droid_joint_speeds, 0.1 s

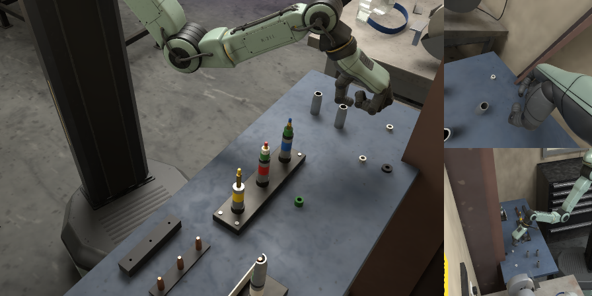R joints -34 31 90 -2 -85 1, 634 384 114, -1 -2 -100, 85 52 -2, 15, tips 22 32 129, 23 80 131, 8 53 90, -13 49 79. Torso joints 663. Base. Camera 1077 -351 767, -57 43 -70, 60 80 0

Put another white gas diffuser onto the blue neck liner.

[-0.22, 0.24, -0.86, -0.14, 0.61, 0.24, 0.86, 0.000, 0.000, 0.000, 0.000, 0.000, 0.000, 0.000, 0.000, 0.000, 0.000, 0.000, 0.000, 0.000, 0.000, 0.000, 0.00]
